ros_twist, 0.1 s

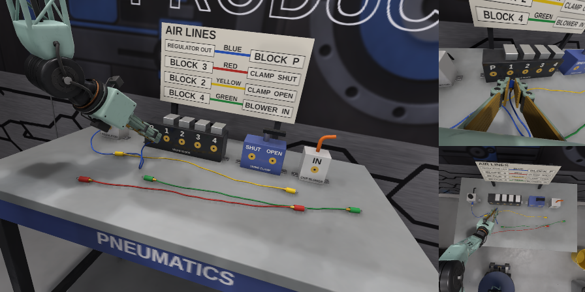R 949 -6 945, 76 -24 -60, -29 -96 2, 13. Camera 271 -383 1241, 90 20 -38, 26 -96 11

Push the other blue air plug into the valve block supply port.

twist: {linear: {x: 0.014, y: 0.114, z: -0.026}, angular: {x: 0.02, y: 0.02, z: 0.69}}
gripper: {position: 0.000}
